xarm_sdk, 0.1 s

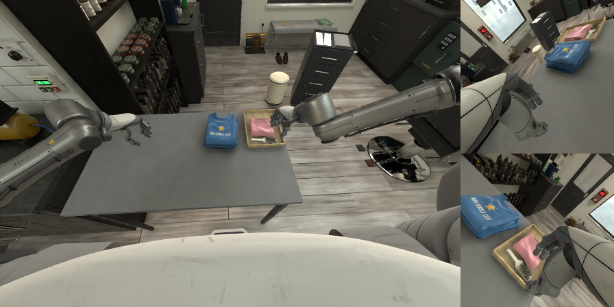R 567 -237 169, 0 0 -100, 97 24 0, 53, tips 13 16 134, 25 85 135, 6 85 135, -11 86 131. L 533 337 185, 0 -1 -100, -86 50 0, 35, tips 14 -26 134, 25 -77 135, 6 -77 136, -11 -77 131. Base. Camera 125 -3 682, 54 -3 -84, -5 -100 0
right.set_servo_cartesian([567.1, -236.6, 168.6, 179.8, 0.0, 104.1])
right.set_gripper_position(433)
right.move_thumb(13.0, 16.4, 134.2)
right.move_index(25.0, 85.5, 135.4)
right.move_middle(6.4, 85.4, 135.2)
right.move_ring(-11.3, 86.2, 131.5)
left.set_servo_cartesian([532.9, 336.7, 184.6, 180.0, -0.4, -120.3])
left.set_gripper_position(287)
left.move_thumb(14.4, -25.5, 134.3)
left.move_index(24.8, -76.9, 135.1)
left.move_middle(6.5, -76.6, 135.6)
left.move_ring(-11.2, -76.9, 131.1)
base.move(0.0, 0.0, 0.0)

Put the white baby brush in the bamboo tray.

right.set_servo_cartesian([543.8, -268.5, 186.4, 180.0, 0.1, 110.5])
right.set_gripper_position(436)
right.move_thumb(12.7, 16.4, 134.2)
right.move_middle(6.4, 85.5, 135.2)
right.move_ring(-11.3, 85.9, 131.5)
left.set_servo_cartesian([533.0, 336.9, 184.8, 180.0, -0.3, -120.3])
left.set_gripper_position(284)
left.move_thumb(14.6, -25.3, 134.3)
left.move_index(24.9, -77.2, 135.0)
left.move_middle(6.4, -76.5, 135.6)
